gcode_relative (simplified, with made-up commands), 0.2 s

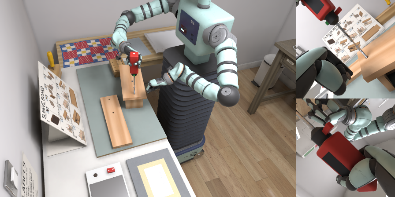R 464 149 1201, 47 88 -6, -88 47 1, 18, tips 12 26 102, 17 68 109, 3 46 104. L 385 178 1021, 34 -13 -93, -93 6 -35, 0, tips 18 -37 68, 14 -40 105, 6 -36 63. Base. Camera 802 979 1867, -33 -63 -70, -91 42 5

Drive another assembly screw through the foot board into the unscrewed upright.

T1 G91 G1 X0.1 Y0.2 Z-2.0 A0.0 B0.0 C0.0 S3.3
